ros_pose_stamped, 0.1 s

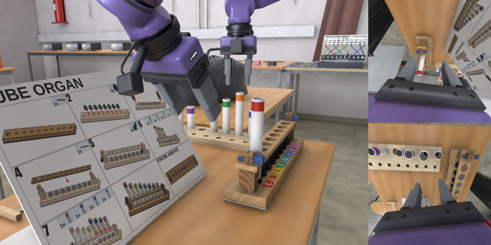R 485 -223 203, 0 1 -100, -96 -28 0, 43. L 380 180 216, -7 -57 -82, 99 -11 0, 62. Base. Camera 117 603 330, 54 -80 -27, -83 -55 -2
right_pose: {position: {x: 0.4848, y: -0.2230, z: 0.2026}, orientation: {x: -0.799, y: 0.602, z: 0.005, w: 0.002}}
right_gripper: {position: 0.0431}
left_pose: {position: {x: 0.3801, y: 0.1800, z: 0.2161}, orientation: {x: 0.711, y: 0.636, z: -0.226, w: 0.199}}
left_gripper: {position: 0.0616}
base: {forward: 0.0000, left: 0.0000, turn_left: 0.000}

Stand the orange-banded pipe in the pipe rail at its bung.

right_pose: {position: {x: 0.5026, y: -0.2700, z: 0.1951}, orientation: {x: -0.799, y: 0.602, z: -0.001, w: -0.001}}
left_pose: {position: {x: 0.3802, y: 0.1801, z: 0.2161}, orientation: {x: 0.711, y: 0.636, z: -0.226, w: 0.199}}
